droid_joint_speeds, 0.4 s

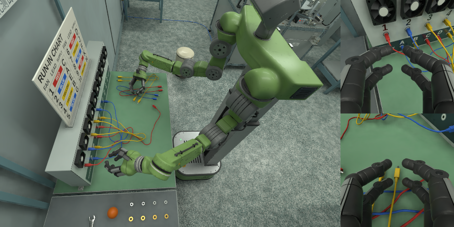R joints 25 -7 65 33 100 -119 38, 557 -178 53, 27 83 -50, 95 -31 0, 15, tips 18 -15 147, 18 15 147, -18 16 147, -18 -15 147. L joints 33 -20 95 40 70 -93 70, 619 348 218, 78 -28 -56, -34 -94 0, 15, tips 18 16 147, 18 -15 146, -18 -16 146, -18 16 146. Torso joints 697. Base. Camera 472 592 941, -13 -55 -82, -99 7 11

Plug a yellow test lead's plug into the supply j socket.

[-0.01, -0.05, 0.03, 0.05, -0.05, 0.05, 0.02, 0.88, 0.000, 0.000, 0.000, 0.000, 0.000, 0.000, 0.000, 0.000, 0.000, 0.000, 0.000, 0.000, 0.00, 0.00, 0.00, 0.00, 0.00, 0.00, 0.00, 0.88, 0.000, 0.000, 0.000, 0.000, 0.000, 0.000, 0.000, 0.000, 0.000, 0.000, 0.000, 0.000, 0.000, 0.000, 0.000, 0.000]
